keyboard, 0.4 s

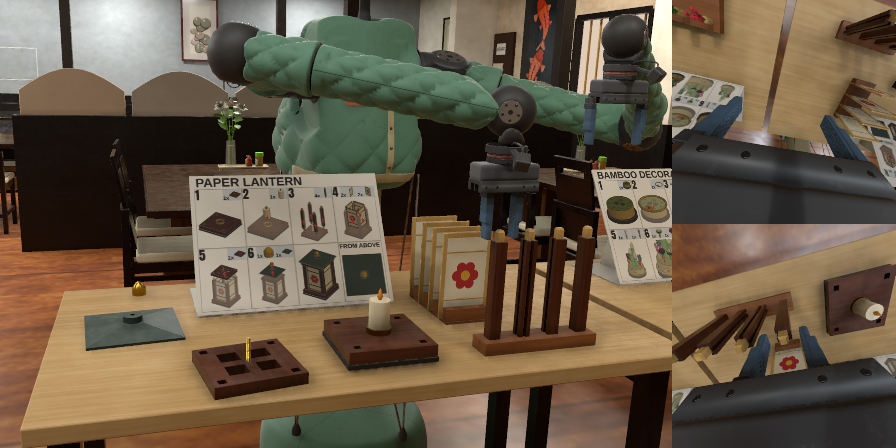R 293 251 1136, 0 100 1, -96 0 -28, 42. L 586 106 1408, 0 100 0, -96 0 -30, 110. Base. Camera 473, 1 21 98, 100 -3 0

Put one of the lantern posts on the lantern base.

R> d1 f40
